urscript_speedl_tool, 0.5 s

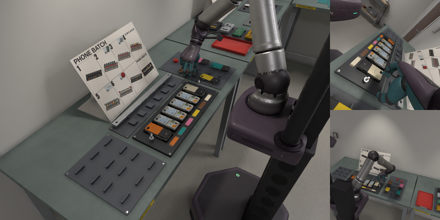R 131 670 1022, 0 100 -1, -53 -1 -85, 51, tips 15 14 124, 24 80 125, 6 81 125, -10 40 66, -22 39 59. Camera 737, 0 67 75, 100 0 0

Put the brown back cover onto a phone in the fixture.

speedl(in_tool([-0.081, -0.129, 0.007, 0.01, -0.01, -0.02]), a=5)
rq_move(118)
set_thumb([0.000, 0.000, 0.000])
set_index([0.000, 0.000, 0.000])
set_middle([0.000, 0.000, 0.000])
set_ring([0.000, 0.000, 0.000])
set_little([0.000, 0.000, 0.000])
